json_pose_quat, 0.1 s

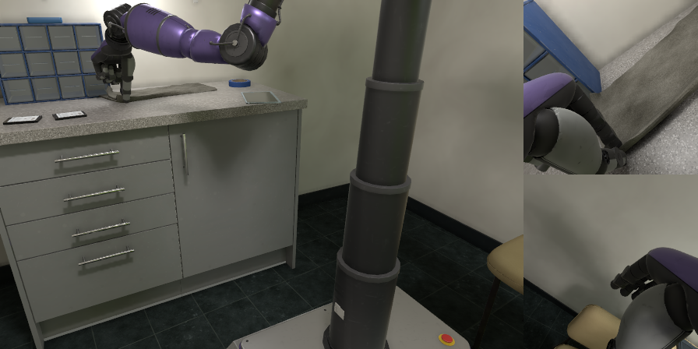R 659 81 1328, 0 0 -100, 100 0 0, 168, tips 26 -18 216, 37 182 218, 7 183 219, -22 184 213, -49 181 180. L -462 947 943, -2 9 -100, 14 -99 -9, 0, tips 27 -66 218, 29 -92 220, 11 -79 110, -18 -75 98, -39 -73 89. Camera -663 -636 1231, 43 82 -39, 89 -46 0
{"right": {"position": [0.659, 0.081, 1.328], "rotation": [0.001, -0.707, -0.707, 0.000], "gripper": 0.168, "thumb": [0.026, -0.018, 0.216], "index": [0.037, 0.182, 0.218], "middle": [0.007, 0.183, 0.219], "ring": [-0.022, 0.184, 0.213], "little": [-0.049, 0.181, 0.180]}, "left": {"position": [-0.462, 0.947, 0.943], "rotation": [0.046, -0.996, -0.071, 0.007], "gripper": 0.000, "thumb": [0.027, -0.066, 0.218], "index": [0.029, -0.092, 0.220], "middle": [0.011, -0.079, 0.110], "ring": [-0.018, -0.075, 0.098], "little": [-0.039, -0.073, 0.089]}}

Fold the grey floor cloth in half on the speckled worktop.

{"right": {"position": [0.659, 0.082, 1.328], "rotation": [0.000, -0.707, -0.707, 0.000]}, "left": {"position": [-0.462, 0.945, 0.943], "rotation": [0.042, -0.997, -0.071, 0.006], "thumb": [0.030, -0.103, 0.204], "index": [0.036, -0.053, 0.204], "middle": [0.011, -0.078, 0.110], "ring": [-0.018, -0.076, 0.098], "little": [-0.038, -0.073, 0.089]}}
